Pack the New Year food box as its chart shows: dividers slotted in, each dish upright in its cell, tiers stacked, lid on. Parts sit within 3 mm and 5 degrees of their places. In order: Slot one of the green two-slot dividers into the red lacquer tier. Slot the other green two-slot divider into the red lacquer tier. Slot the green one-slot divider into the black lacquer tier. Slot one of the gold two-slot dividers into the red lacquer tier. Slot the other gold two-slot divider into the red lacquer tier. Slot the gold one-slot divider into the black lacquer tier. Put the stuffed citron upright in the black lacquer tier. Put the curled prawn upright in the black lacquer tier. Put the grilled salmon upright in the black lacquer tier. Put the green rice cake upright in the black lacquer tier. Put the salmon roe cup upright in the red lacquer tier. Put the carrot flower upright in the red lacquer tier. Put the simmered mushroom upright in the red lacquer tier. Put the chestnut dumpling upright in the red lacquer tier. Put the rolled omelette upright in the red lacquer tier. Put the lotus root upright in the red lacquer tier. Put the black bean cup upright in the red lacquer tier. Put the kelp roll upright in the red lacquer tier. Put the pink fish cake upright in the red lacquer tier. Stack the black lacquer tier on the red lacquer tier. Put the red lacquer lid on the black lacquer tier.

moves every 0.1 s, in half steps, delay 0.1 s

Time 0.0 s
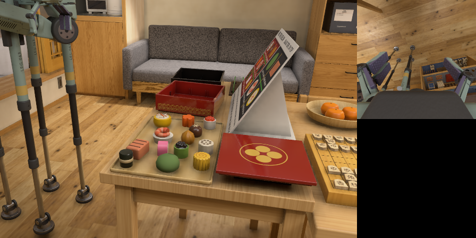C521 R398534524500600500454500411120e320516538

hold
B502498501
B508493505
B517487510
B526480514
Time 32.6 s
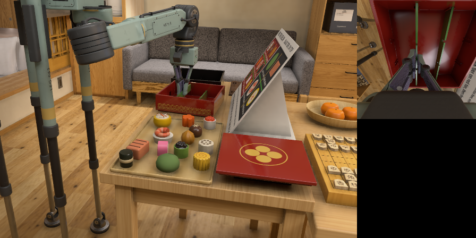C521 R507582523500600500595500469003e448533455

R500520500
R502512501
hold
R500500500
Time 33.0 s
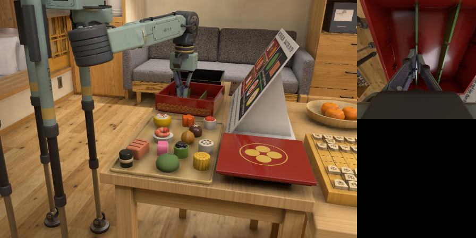C521 R507585523500600500595500469003e448534455

hold
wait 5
R500500500500500500514
hold
hold
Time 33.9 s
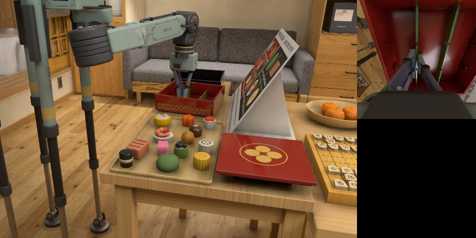C521 R507585523500600500595500469013e448534455

hold
hold
hold
R500478500
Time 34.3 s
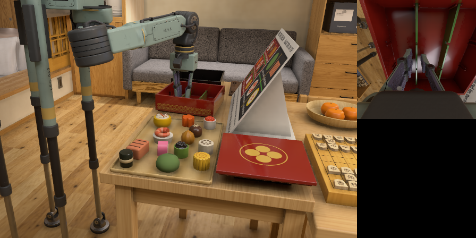C521 R507585523500600500595500469020e448534455

R500454500
R506432501
R515426506e517458510
R538448523500498500500
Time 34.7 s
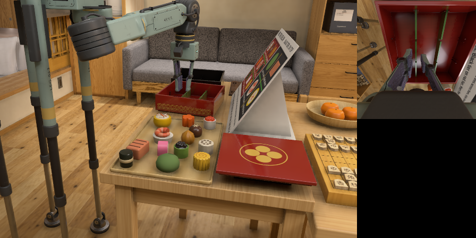C521 R508573524500600500595500469020e450527456

R562478537
R579498547500496500500
R586502551e592484541
R589500551498498499500
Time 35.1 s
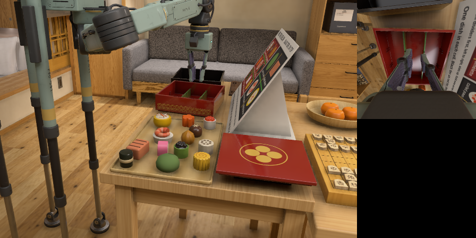C521 R526569534500600500596501471020e467523464

R591500547499498497500
R589502546501496498500
R587502545e568496554
R584504546499498497500
